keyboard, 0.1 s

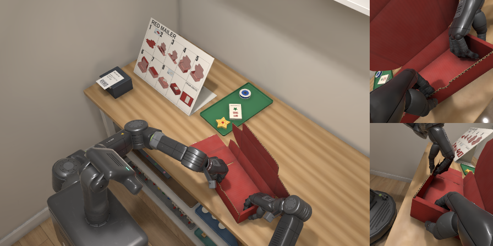R 230 1223 539, -32 94 -15, -49 -3 87, 4, tips 15 39 123, 20 57 124, 4 59 122, -12 76 120, -28 64 109. L 111 1189 663, -6 100 -3, -89 -7 -45, 0, tips 14 -38 124, 20 -51 126, 3 -51 125, -13 -50 122, -28 -50 109. Base. Camera 2045, -1 78 63, 100 1 0

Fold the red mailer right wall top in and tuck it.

R> r3 x4 thumb -3 -16 6 index 0 5 2 ring 0 1 0
